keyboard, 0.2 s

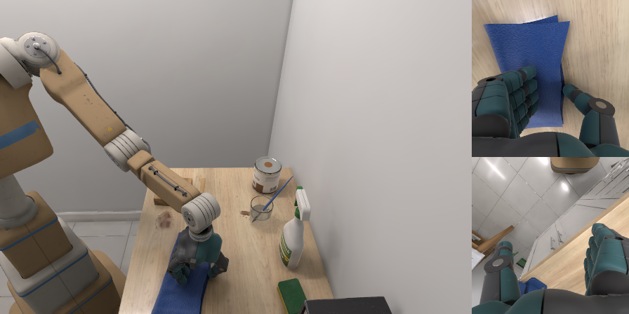R -387 649 44, 0 100 0, 65 0 76, 156, tips 0 -96 181, 43 93 184, 14 93 184, -14 93 184, -43 93 184. L -64 815 459, -4 100 0, 98 4 -18, 54, tips 0 41 181, 43 -39 184, 14 -39 184, -14 -39 184, -43 -39 184. Camera 1757, 4 63 77, 100 -6 0

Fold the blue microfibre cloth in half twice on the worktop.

L> a1 r1 w1 k1 l2 x2 thumb 0 -2 0 index 0 2 0 middle 0 2 0 ring 0 2 0 little 0 2 0
